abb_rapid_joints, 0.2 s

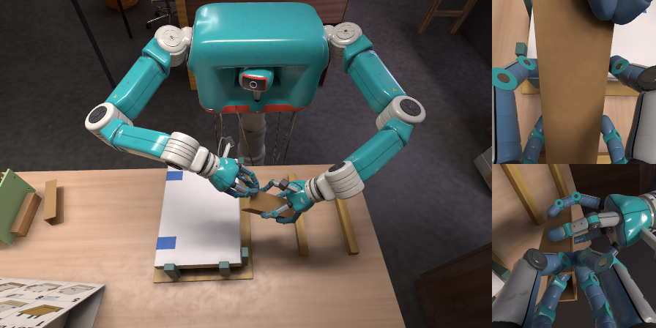R joints 64 45 -45 98 -82 59 -146, 502 -45 330, 14 79 -60, 89 17 43, 0, tips 0 -6 120, 5 0 122, 0 6 122, -9 0 123. L joints 76 36 -64 75 -65 62 -89, 521 5 266, -7 -70 -71, -66 -49 56, 78, tips 0 48 123, 44 0 123, 0 -43 123, -46 0 124. Torso joints 572. Base. Camera 854 -97 955, -57 5 -82, 6 100 2
T_ROB_R: MoveAbsJ [63.6,45.1,-44.8,98.3,-82.4,58.6,-146.2], vmax, fine, tool0;
T_ROB_R: g_MoveTo 0.0;
T_ROB_R: Set_thumb [0.0,-5.7,120.1];
T_ROB_R: Set_index [4.8,0.0,122.4];
T_ROB_R: Set_middle [0.0,6.0,121.7];
T_ROB_R: Set_ring [-8.9,0.0,123.1];
T_ROB_L: MoveAbsJ [75.7,35.6,-63.6,75.3,-65.4,61.6,-88.5], vmax, fine, tool0;
T_ROB_L: g_MoveTo 77.9;
T_ROB_L: Set_thumb [0.0,48.1,123.4];
T_ROB_L: Set_index [43.6,0.0,123.3];
T_ROB_L: Set_middle [0.0,-43.1,123.3];
T_ROB_L: Set_ring [-45.9,0.0,123.5];
Set_torso [572.5];
Set_base [0.0,0.0,0.0];

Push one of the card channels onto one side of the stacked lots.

T_ROB_R: Set_thumb [0.0,12.2,106.7];
T_ROB_R: Set_index [-25.6,0.0,96.1];
T_ROB_R: Set_middle [0.0,-22.1,97.6];
T_ROB_R: Set_ring [23.1,3.0,96.1];
T_ROB_L: MoveAbsJ [75.7,35.6,-63.6,75.4,-65.4,61.5,-88.5], vmax, fine, tool0;
T_ROB_L: g_MoveTo 60.7;
T_ROB_L: Set_thumb [0.0,42.5,123.4];
T_ROB_L: Set_index [29.5,0.0,121.4];
T_ROB_L: Set_middle [0.0,-29.1,121.3];
T_ROB_L: Set_ring [-31.3,0.0,121.7];
